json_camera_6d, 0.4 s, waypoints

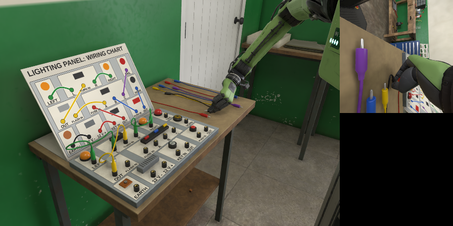R 175 -16 1098, -72 61 33, -1 46 -89, 0, tips 15 38 124, 16 59 126, 7 44 67, -10 40 60. Camera 1332, 1 -88 -47
{"arm": {"position": [0.175, -0.016, 1.098], "rotation": [0.696, 0.642, 0.322, -0.013, 0.459, -0.888], "gripper": 0.000, "thumb": [0.015, 0.038, 0.124], "index": [0.016, 0.059, 0.126], "middle": [0.007, 0.044, 0.067], "ring": [-0.010, 0.040, 0.060]}}

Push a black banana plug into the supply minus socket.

{"arm": {"position": [0.175, -0.018, 1.098], "rotation": [0.696, 0.636, 0.332, 0.004, 0.459, -0.888], "gripper": 0.000, "thumb": [0.018, 0.065, 0.111], "index": [0.021, 0.031, 0.112], "middle": [0.007, 0.045, 0.063], "ring": [-0.010, 0.041, 0.057]}}
